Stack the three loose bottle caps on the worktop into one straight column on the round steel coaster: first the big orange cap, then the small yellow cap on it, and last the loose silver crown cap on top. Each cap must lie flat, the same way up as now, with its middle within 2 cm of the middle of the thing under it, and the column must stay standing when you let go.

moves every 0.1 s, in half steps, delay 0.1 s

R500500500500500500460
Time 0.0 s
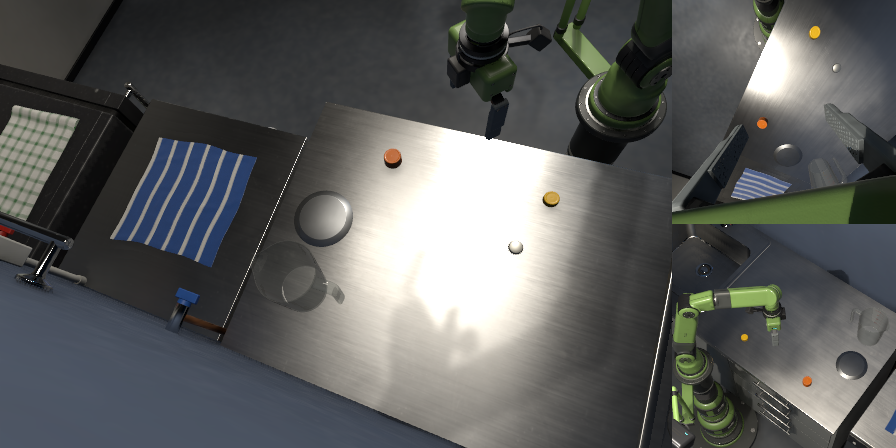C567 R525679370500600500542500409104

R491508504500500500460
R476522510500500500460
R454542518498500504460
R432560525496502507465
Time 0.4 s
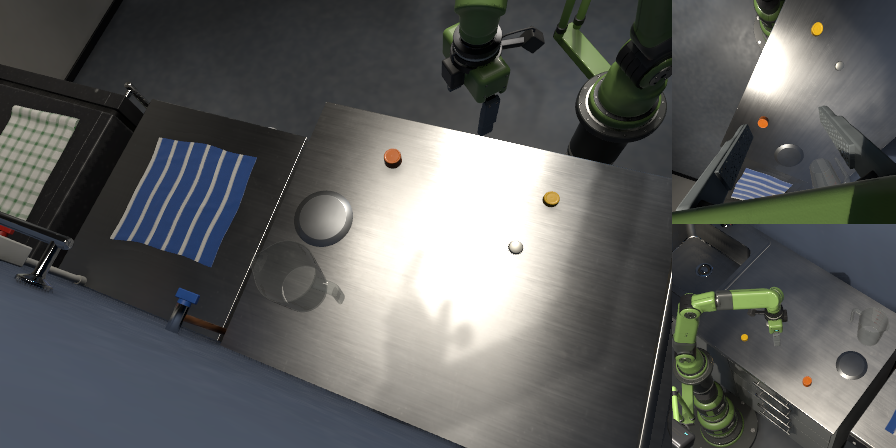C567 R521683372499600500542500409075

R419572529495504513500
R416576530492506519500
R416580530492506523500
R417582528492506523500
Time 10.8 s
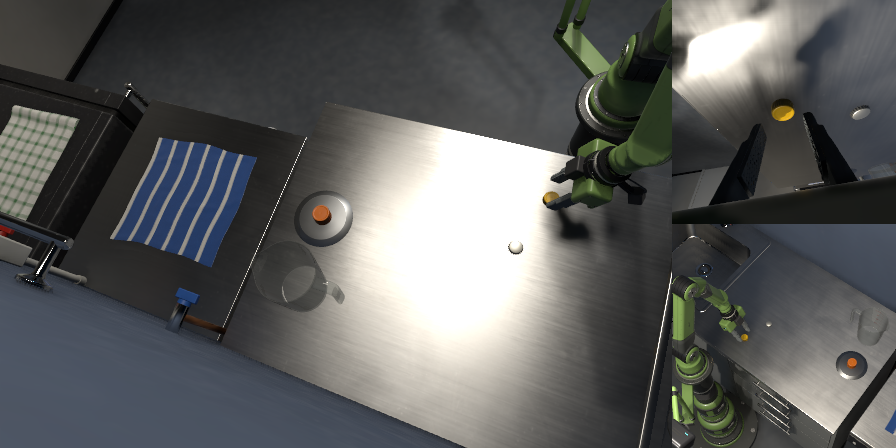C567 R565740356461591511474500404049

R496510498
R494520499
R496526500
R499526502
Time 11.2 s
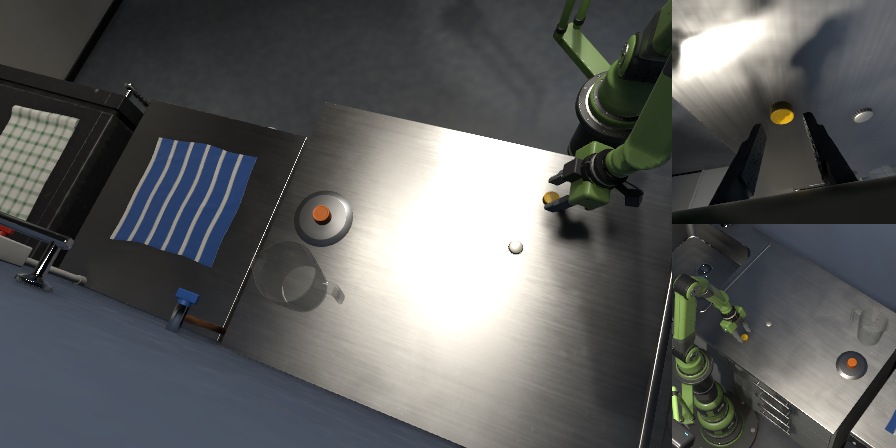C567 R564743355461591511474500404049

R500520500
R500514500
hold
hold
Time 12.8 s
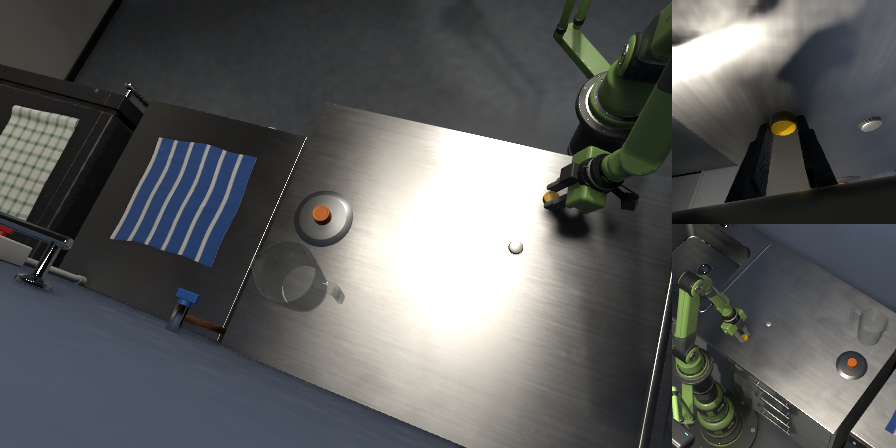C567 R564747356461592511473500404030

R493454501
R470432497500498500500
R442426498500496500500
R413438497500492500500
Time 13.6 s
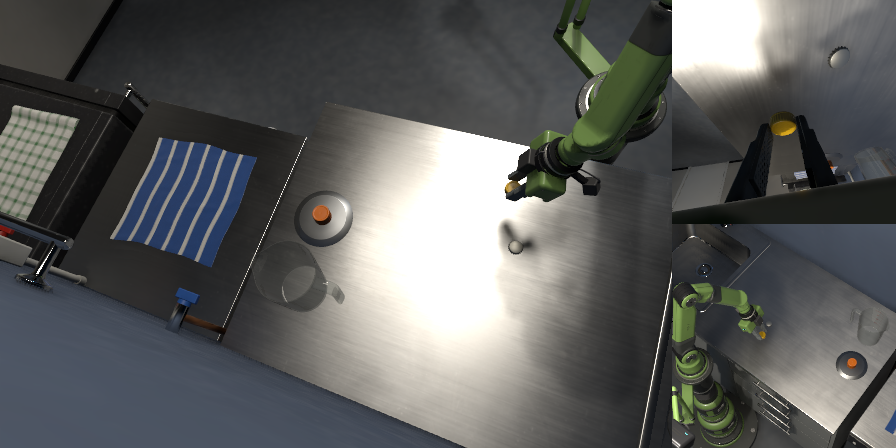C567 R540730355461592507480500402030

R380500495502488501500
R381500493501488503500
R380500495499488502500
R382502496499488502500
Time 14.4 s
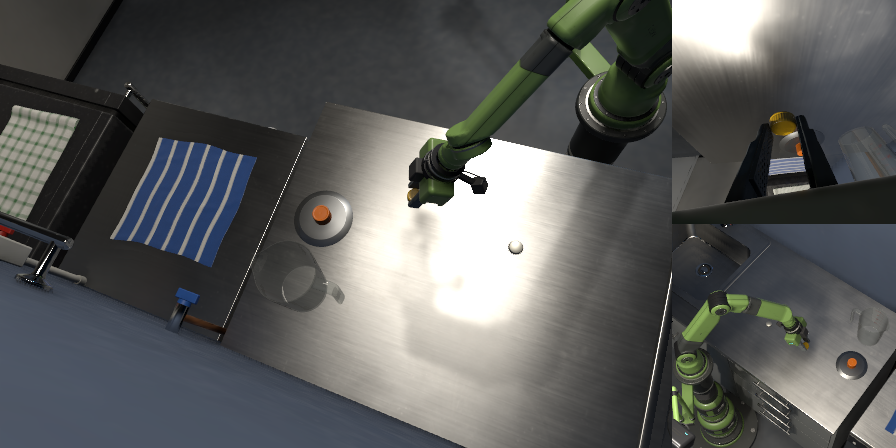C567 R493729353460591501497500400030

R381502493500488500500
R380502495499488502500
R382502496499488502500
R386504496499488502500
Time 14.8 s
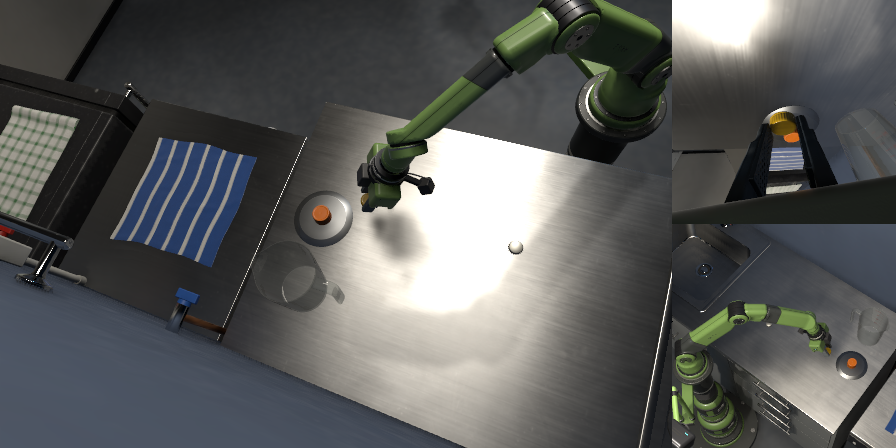C567 R470729353460592498504500400030

R392506494500488500500
R405512495501490503500
R423516495501492503500
R450522496
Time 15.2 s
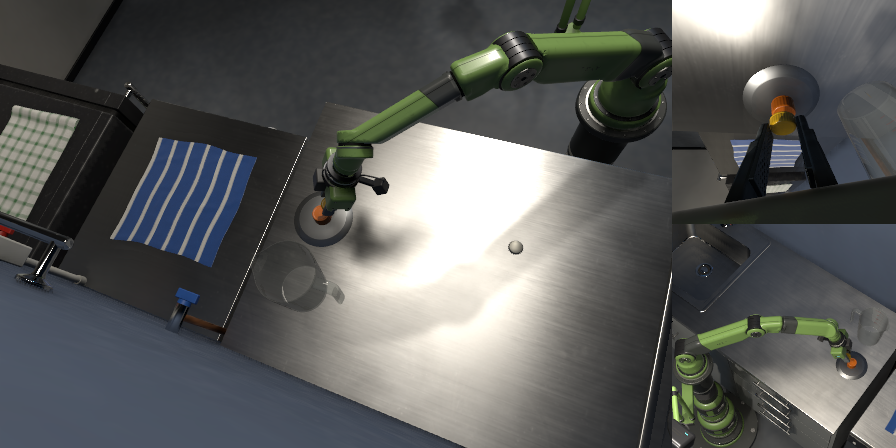C567 R450731352460592495511500401030

R479522498
R494514499
R498506499
hold
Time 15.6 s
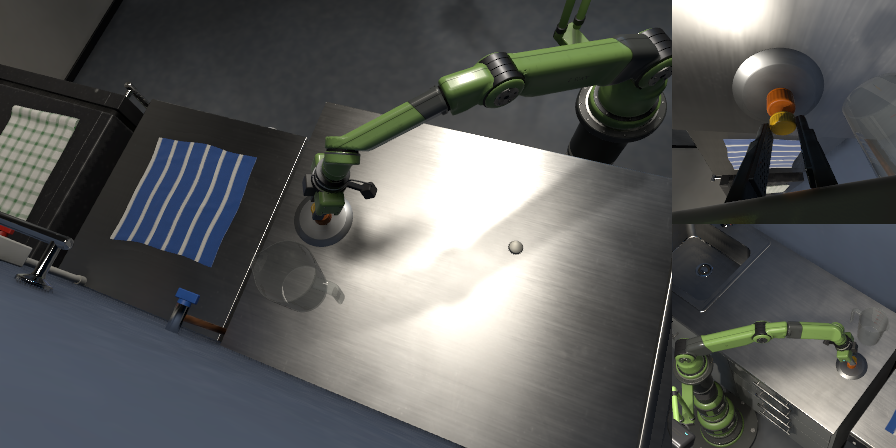C567 R445735352460591495513500401030

R500500500
hold
R500504500
R502514501
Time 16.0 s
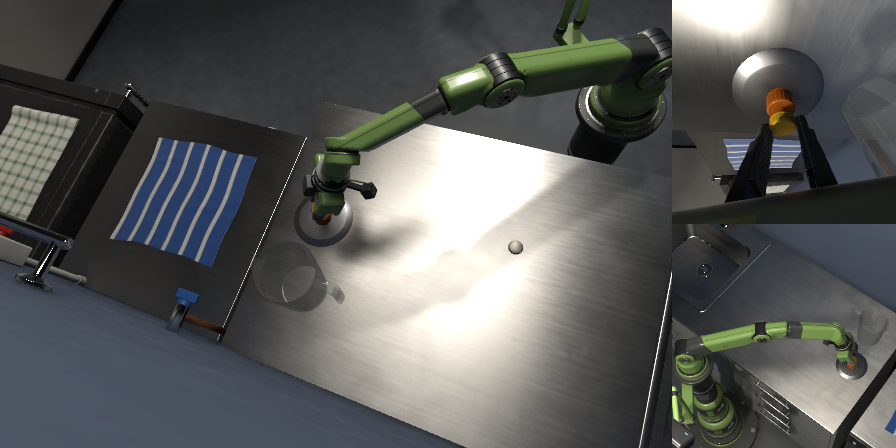C567 R445735352459591495513500401030

R502520501
R502518501
R500512500
hold
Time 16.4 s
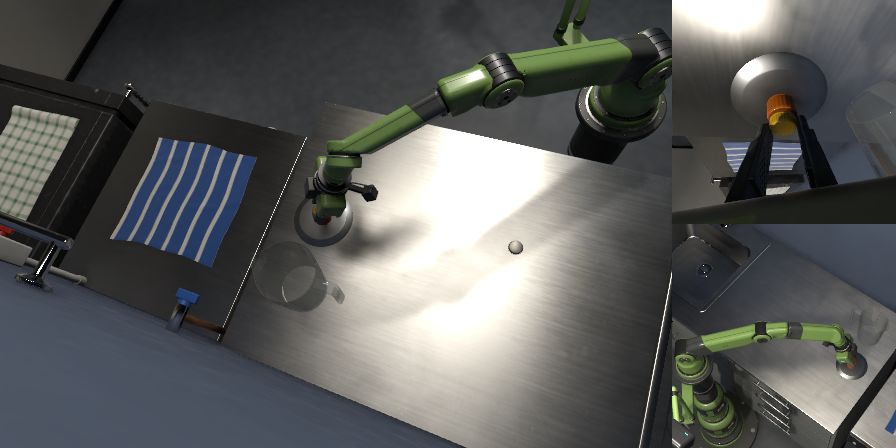C567 R445738352459591495513500401030

hold
hold
R500500500500500500515
R500500500500500500510
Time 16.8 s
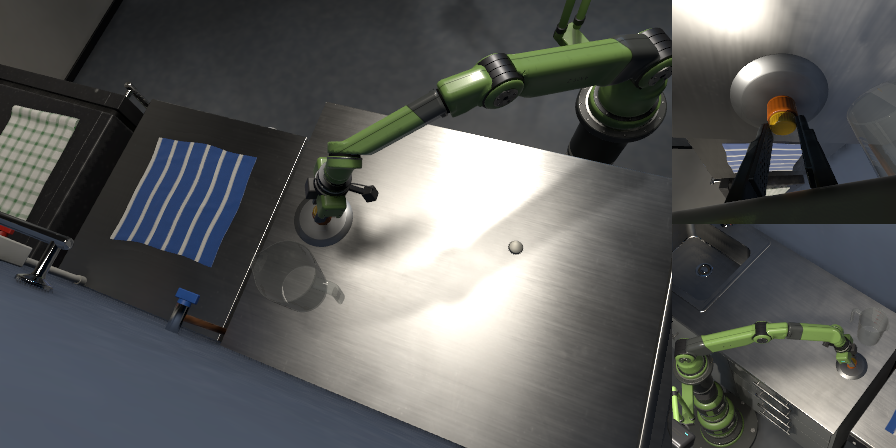C567 R445738352459591495513500401030

hold
hold
hold
hold
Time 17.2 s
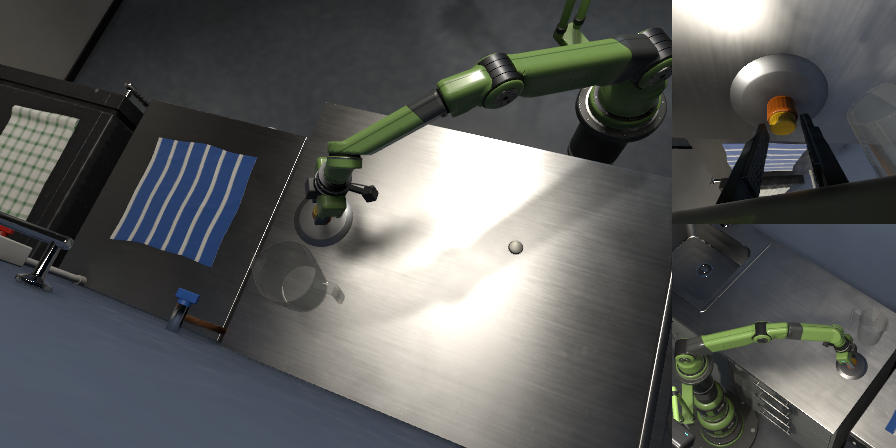C567 R445738352459591495513500401040

hold
hold
R505480498
R515462497
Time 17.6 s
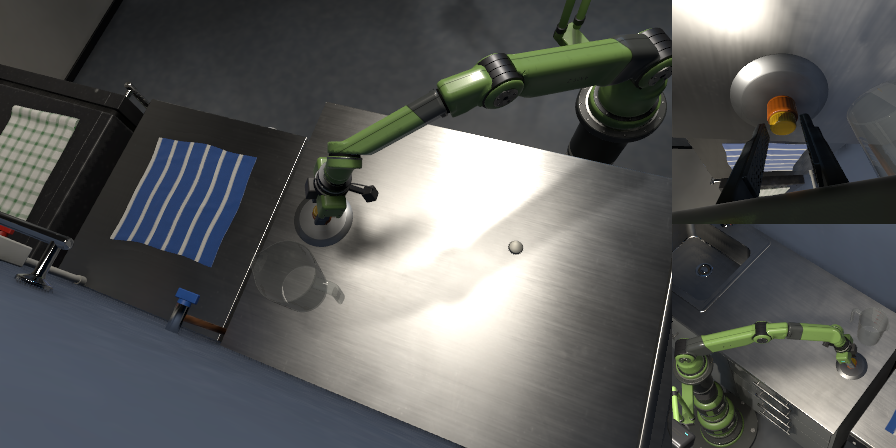C567 R446738352459591495513500401040

R544460490
R575474483
R601484477
R613490476
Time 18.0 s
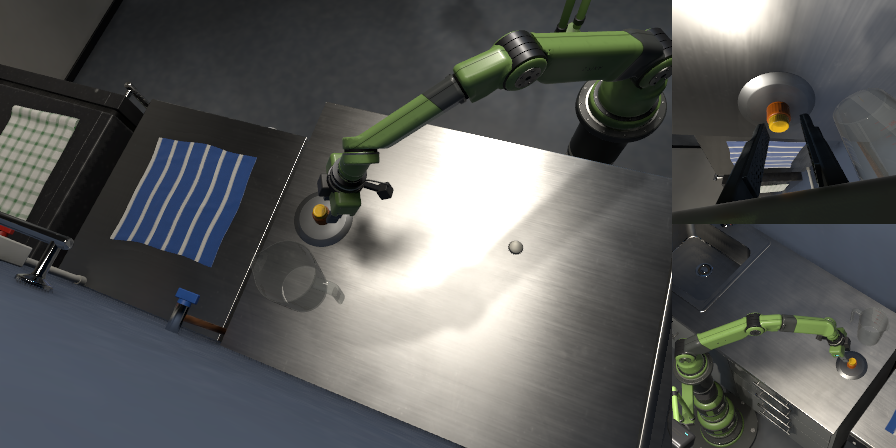C567 R456732349459591495513500401040

R617498476
R620500476
R620502476
R620502476
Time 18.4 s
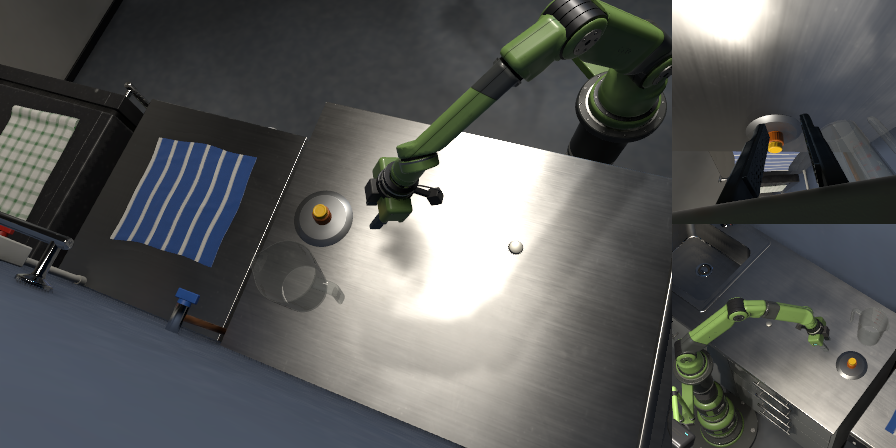C567 R479731344459591495513500401040

R620502476
R620502476
R618502475
R618502475
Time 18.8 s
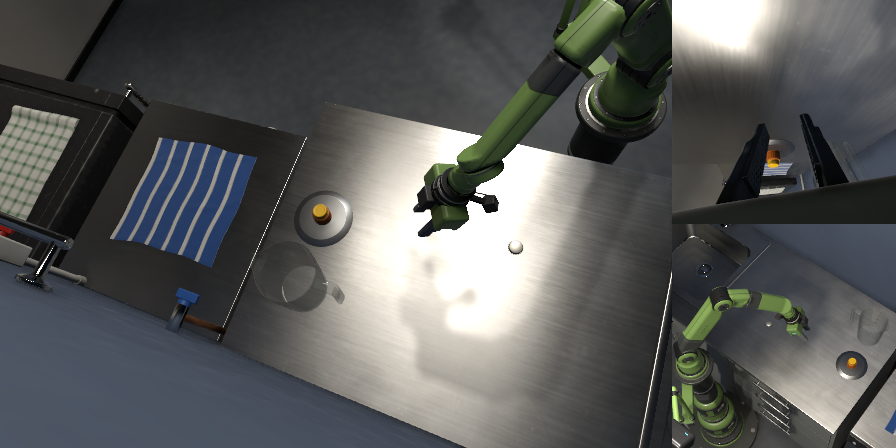C567 R502731339459591495513500401040

R618502475
R620504476
R617510476
R613518476
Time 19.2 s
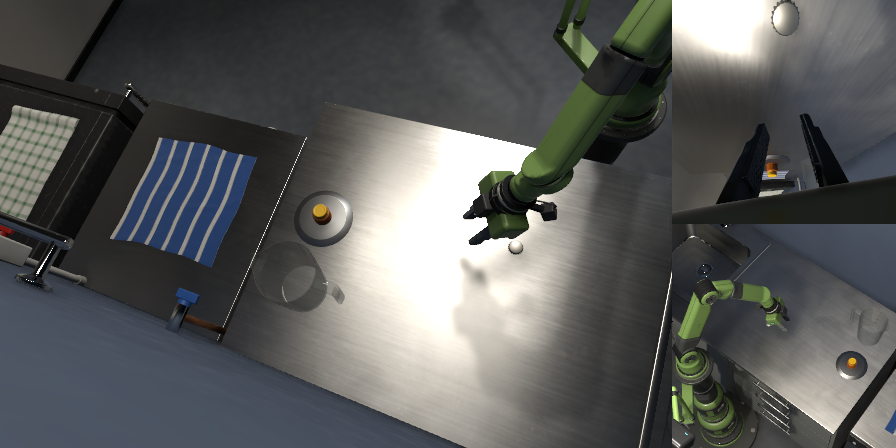C567 R529731333459591495513500401040

R595530479
R572544484
R543548491
R518540496
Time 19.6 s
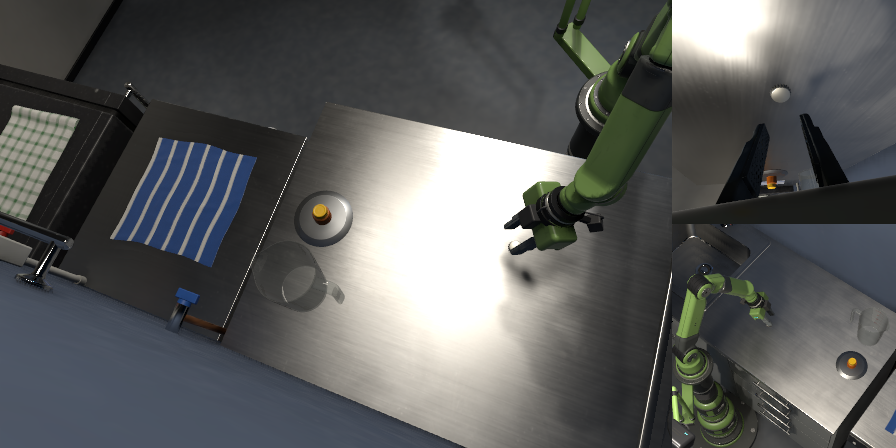C567 R544739330459591495513500401040

R504526497
R500514500
R500506500
hold
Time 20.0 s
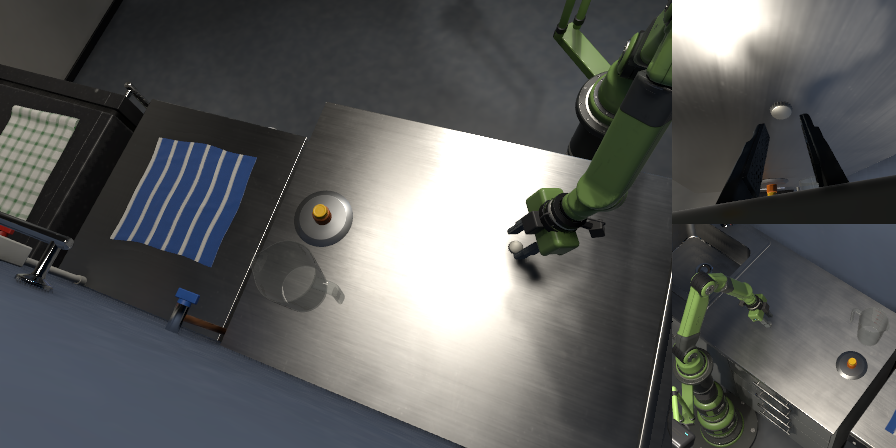C567 R544742330459591495513500401040

hold
hold
R499508502
R499518502
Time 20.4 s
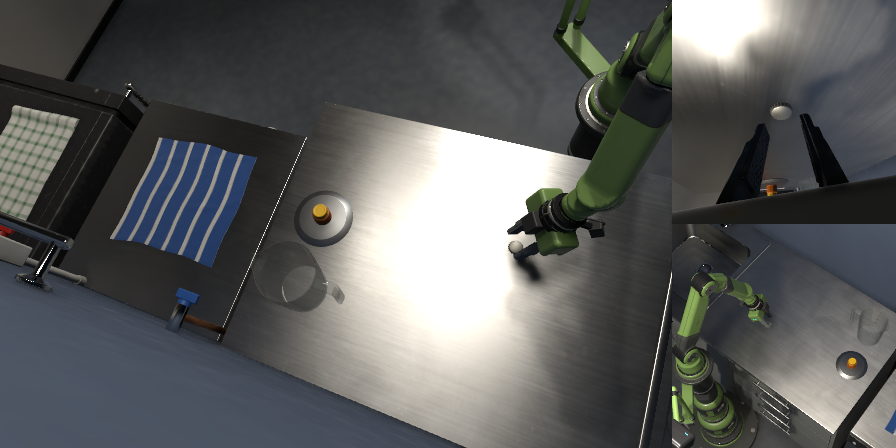C567 R544743330459591495513500401040

R500522500
R500520500
R500514500
R500510500
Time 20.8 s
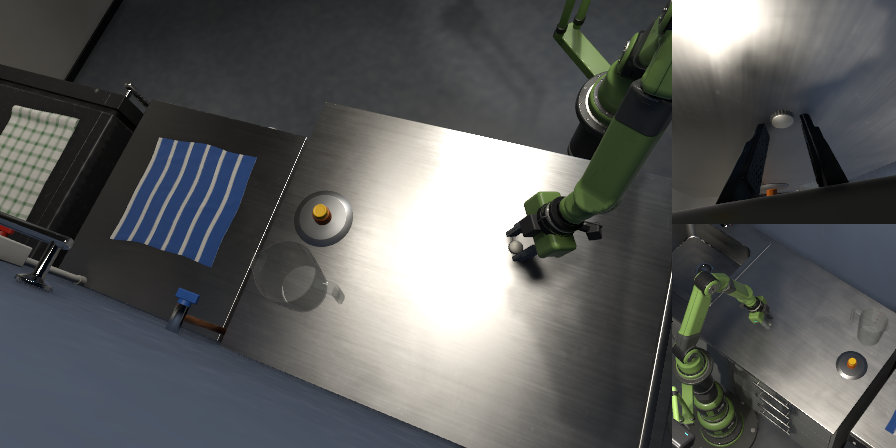C567 R544747330459591495513500401040

hold
R500502500
hold
R500502500500500500460
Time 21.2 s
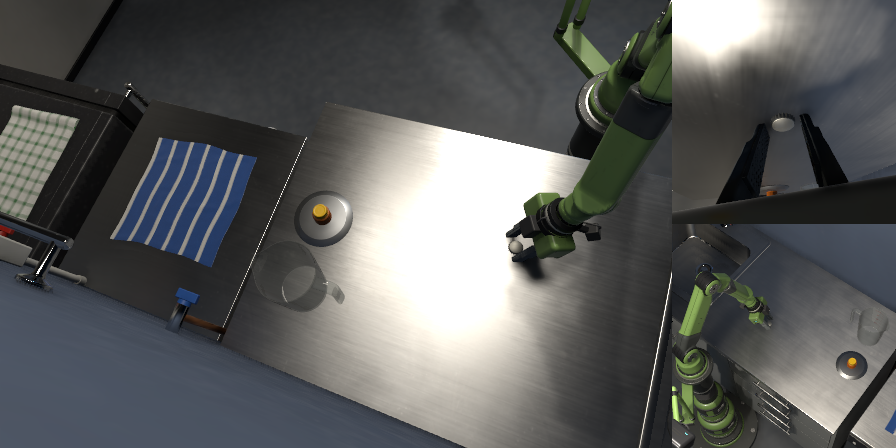C567 R544747330459591495513500401040

hold
hold
hold
hold
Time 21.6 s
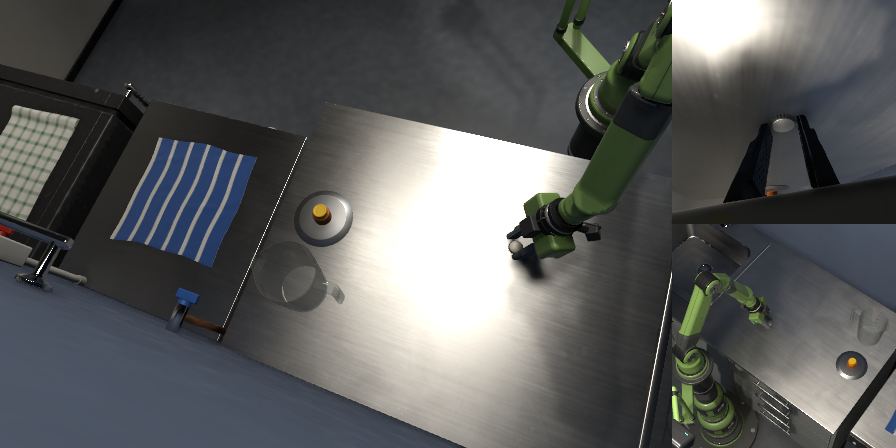C567 R544748330459591495513500401030

hold
hold
hold
R500478500
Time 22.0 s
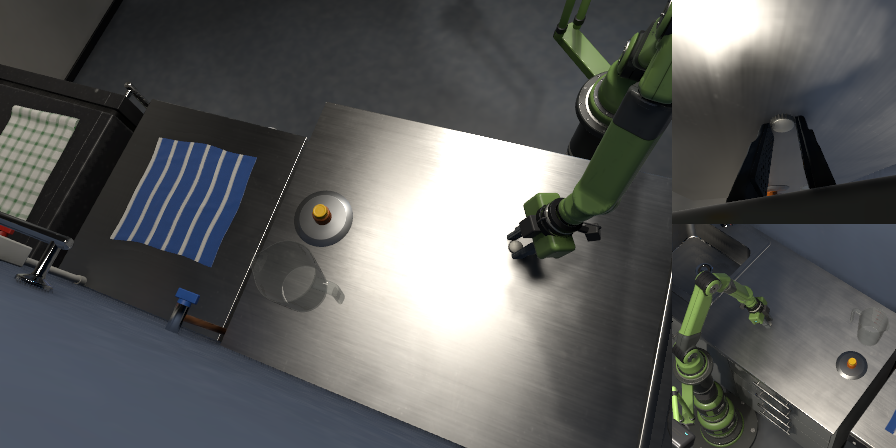C567 R544748330459591495513500401029

R495456502
R479428505
R459418510
R432422513
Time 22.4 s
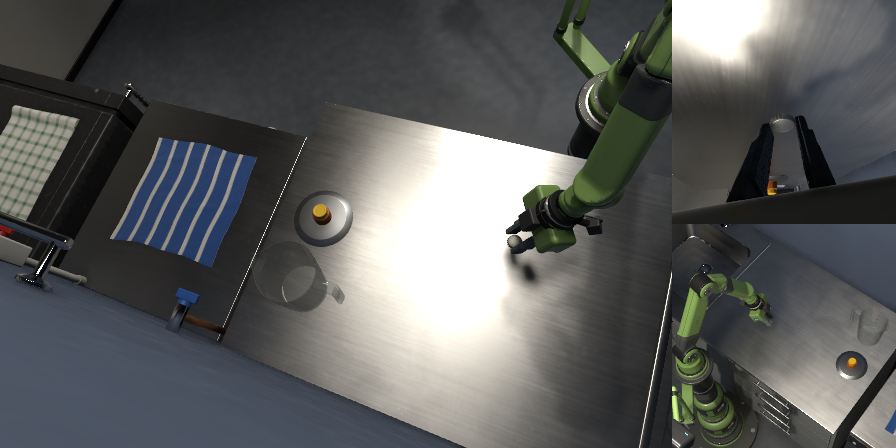C567 R542738331459591495513500401029

R411444518
R395468523
R387484524
R387496524
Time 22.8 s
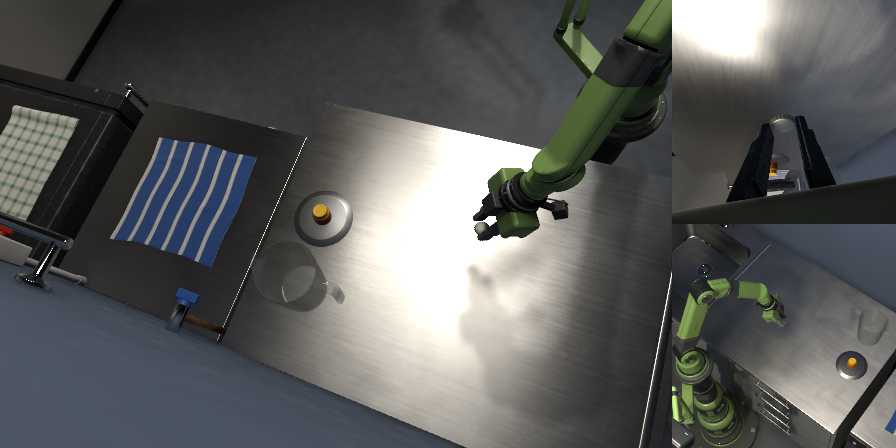C567 R521727335460592495512500401029

R387498524
R385500524
R385500524
R387500524
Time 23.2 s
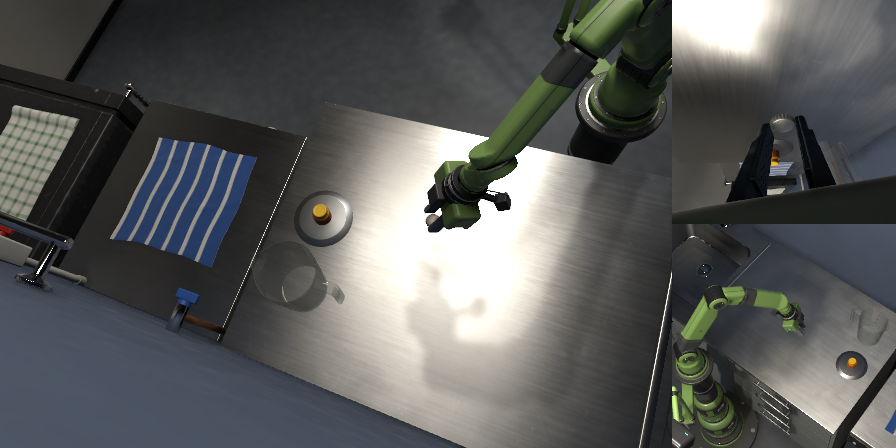C567 R501727339460592495513500401029

R387500524
R387500524
R387502524
R387502524
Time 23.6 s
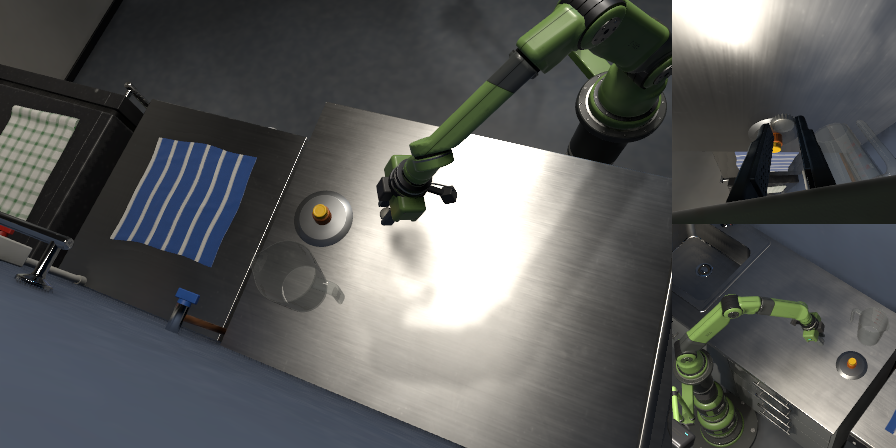C567 R479727344460592495513500401029

R387502524
R387502524
R394504520
R408510519
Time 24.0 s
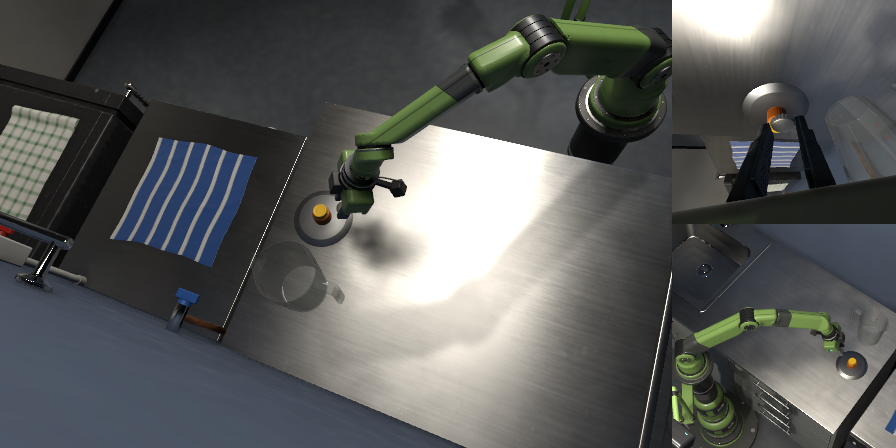C567 R457728349460592495513500401029

R429514514
R457518509499500502500
R481520501
R496514500
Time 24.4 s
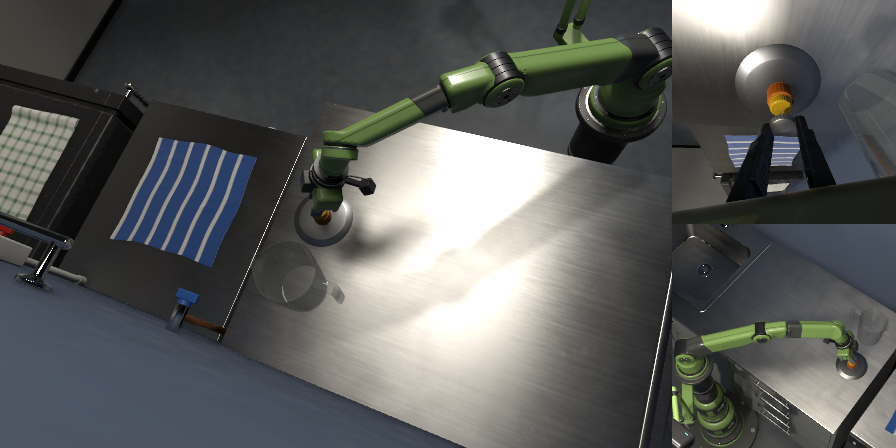C567 R445732352460591495513500401029

hold
hold
hold
R500508500
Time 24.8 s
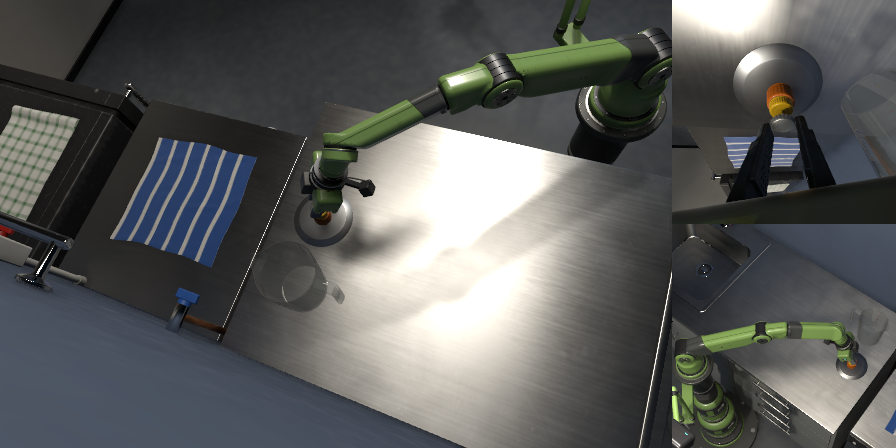C567 R445732352460591495513500401029

R499518497
R499522497
R500516500
hold
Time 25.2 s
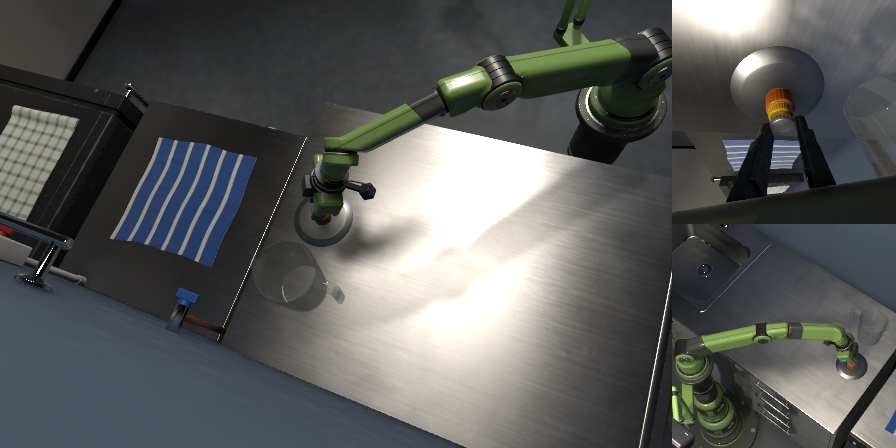C567 R445736352460591495513500401029

hold
hold
R498500499500500500522
hold
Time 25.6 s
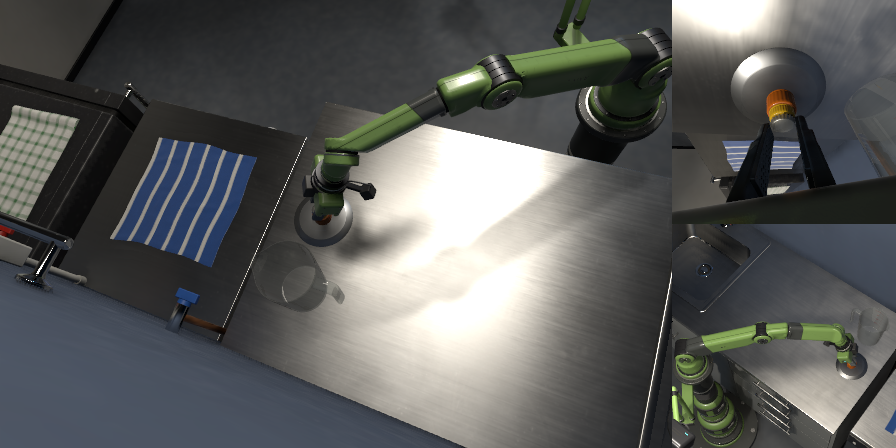C567 R445736352460591495513500401029

hold
hold
hold
hold
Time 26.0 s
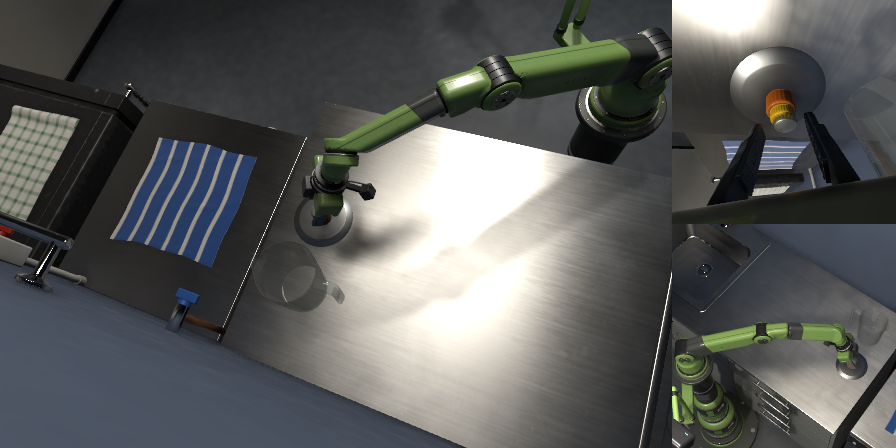C567 R445736352460591495513500401051

R503498499
R509482500
R517464502
R532440508
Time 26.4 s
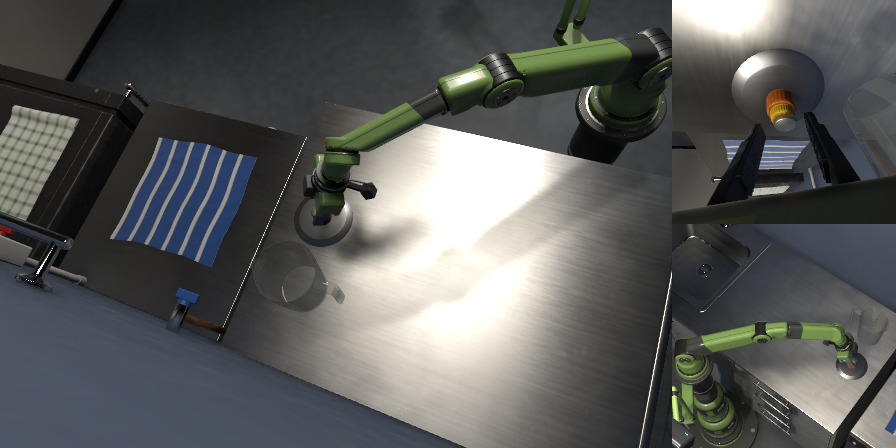C567 R446733352460591495513500401051

R547424514
R558412520
R561414521
R560420523
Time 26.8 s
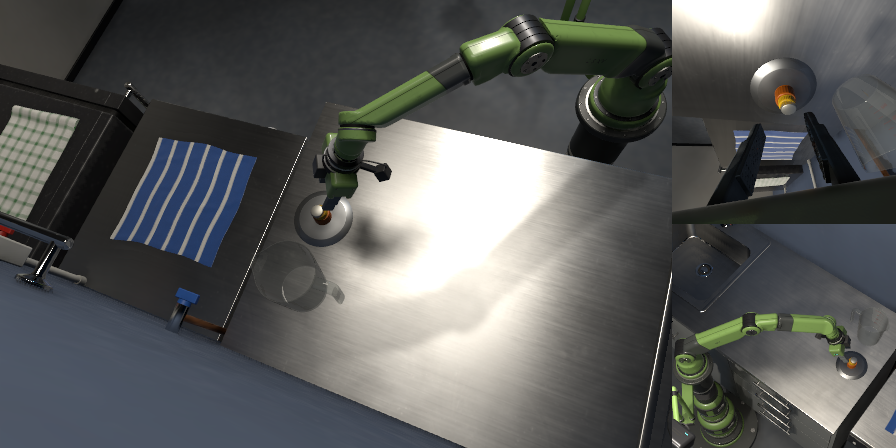C567 R455719355459591494513500401051

R557428521
R543448516
R528466511
R513484505
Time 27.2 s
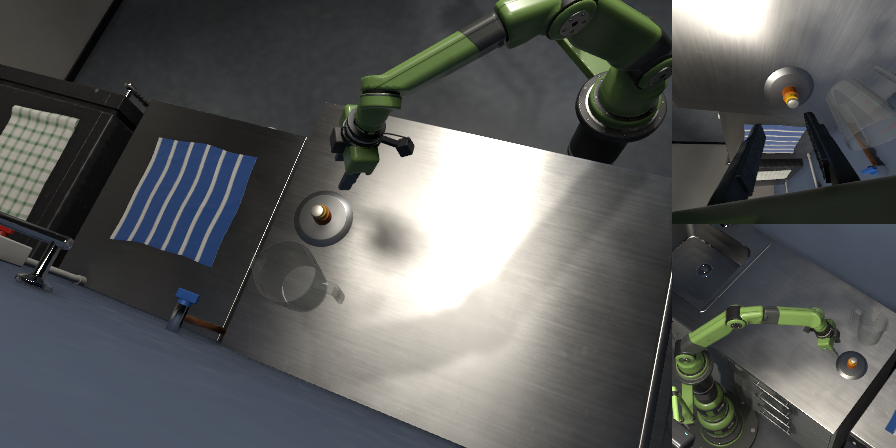C567 R466706359459591495513500401051

hold
R502500501
hold
hold
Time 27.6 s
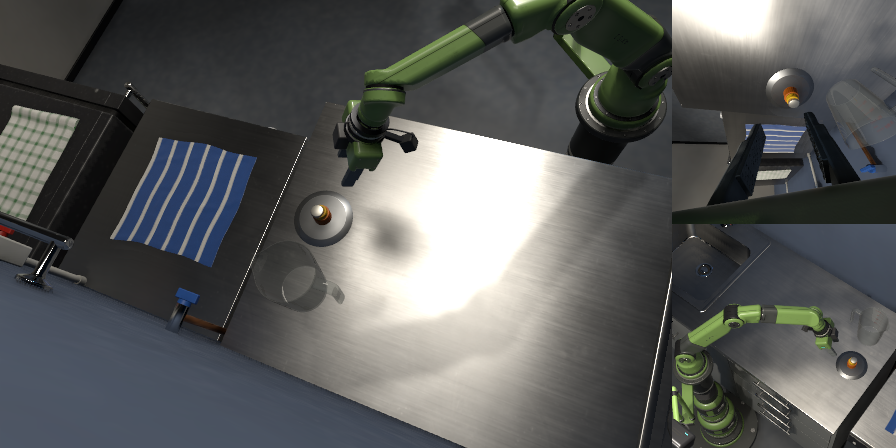C567 R466705359460591495513500401051

hold
hold
hold
hold
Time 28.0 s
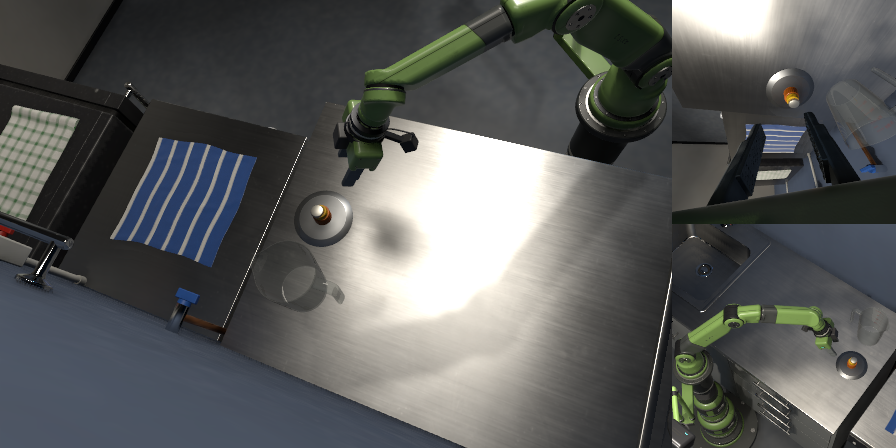C567 R466705359460591495513500401051

hold
hold
hold
hold
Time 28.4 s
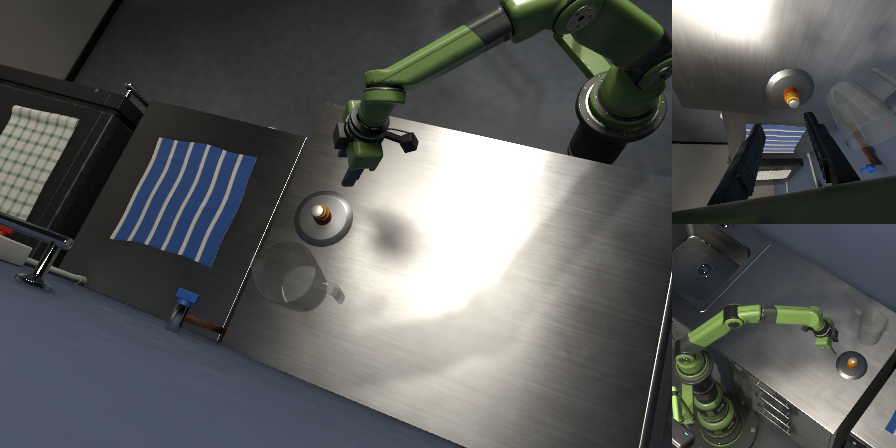C567 R466705359460591495513500401051

hold
hold
hold
hold
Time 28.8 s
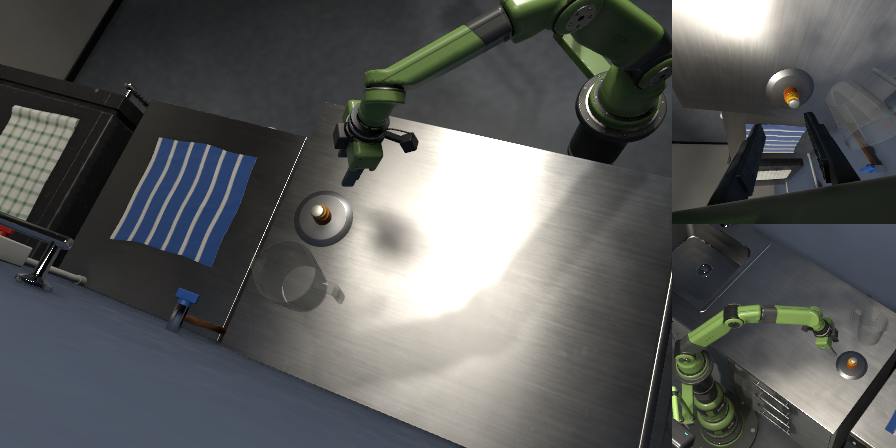C567 R466705359460591495513500401051

done
